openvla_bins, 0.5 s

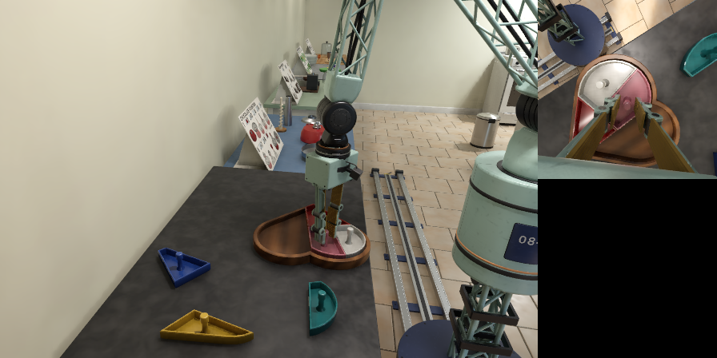R 161 149 1070, -1 91 42, -75 27 -61, 36. Base. Camera 646, 1 -91 -42

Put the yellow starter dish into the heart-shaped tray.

128 109 119 128 128 128 52 128 128 128
